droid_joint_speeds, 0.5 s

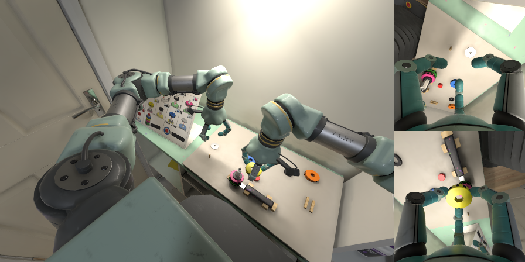R joints 86 0 -86 98 -133 117 104, 403 92 989, 0 -1 -100, -70 71 0, 46, tips 0 -32 146, 27 16 146, -27 14 146. L joints 77 58 -74 116 -135 119 79, 434 301 981, -1 -1 -100, 44 90 -1, 49, tips 0 33 134, 28 -16 133, -28 -16 134. Torso joints 405. Base. Camera 85 58 1441, 50 47 -72, 69 -73 0

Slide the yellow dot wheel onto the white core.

[-0.05, -0.10, -0.03, -0.09, -0.03, -0.06, 0.02, 0.78, 0.000, 0.000, 0.000, 0.002, 0.000, 0.001, 0.000, 0.000, 0.000, 0.00, 0.03, 0.00, -0.04, 0.01, 0.00, -0.01, 0.65, 0.000, 0.000, 0.000, 0.000, 0.000, 0.000, 0.000, 0.000, 0.000, 0.000, 0.000, 0.000, 0.000]
